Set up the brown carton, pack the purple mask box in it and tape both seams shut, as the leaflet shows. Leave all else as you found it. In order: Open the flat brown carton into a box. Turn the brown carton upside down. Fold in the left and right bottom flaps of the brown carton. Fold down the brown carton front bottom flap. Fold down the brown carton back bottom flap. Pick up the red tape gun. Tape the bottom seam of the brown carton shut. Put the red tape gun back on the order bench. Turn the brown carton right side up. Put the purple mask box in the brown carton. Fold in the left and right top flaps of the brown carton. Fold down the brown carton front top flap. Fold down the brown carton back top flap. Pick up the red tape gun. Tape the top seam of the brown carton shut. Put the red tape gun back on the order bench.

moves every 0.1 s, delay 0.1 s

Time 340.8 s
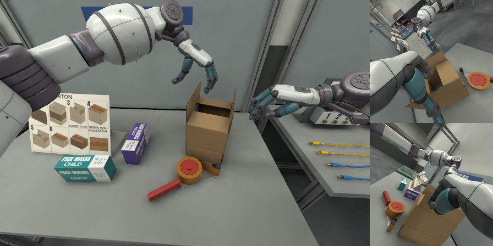C539 R558570351445582517422443525000t519559650i528568655m506562653e665549242 L508558385501600499405501530112t521540633i529406655m506410655e406527322 E500538

R493502502 L496500506i500506500m500503500
Lt500496502i500504499m500502499
Lt500489508i500510498m500504499
R500500499 Lt500498502i500501500m500501500
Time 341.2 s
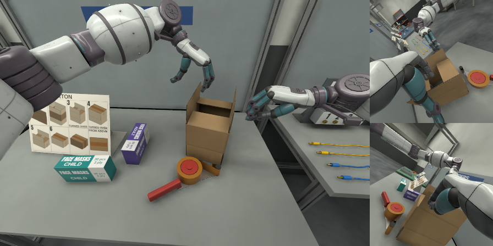C539 R555571351445582517422442525000t519559650i528568655m506562653e664551243 L507558387501600499405501530105t521539634i529414654m506413654e407527322 E500538

Lt500498505
Lt500497504
Lt500492506
R499501501 Lt500492505
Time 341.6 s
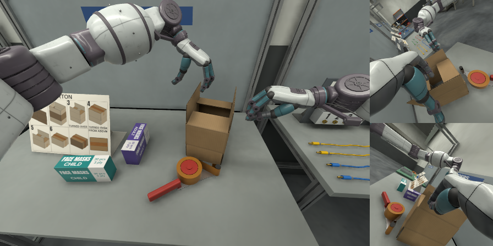C539 R555571351445582517422442525000t519559650i528568655m506562653e664551244 L507558387501600499405501530098t521533641i529414655m506414654e407527322 E500538

Lt500493503
Lt500494503
Lt500492505
Lt500491505
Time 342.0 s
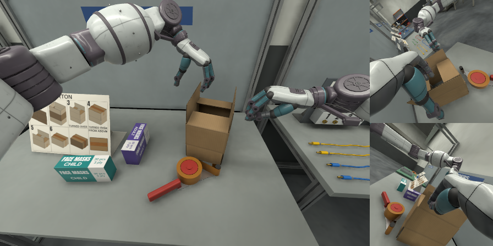C539 R555571351445582517422442525000t519559650i528568655m506562653e664551244 L507558387501600499404501530089t521523647i529414655m506414654e407527322 E500538

Lt500492504
Lt500492503
Lt500491503
Lt500490502
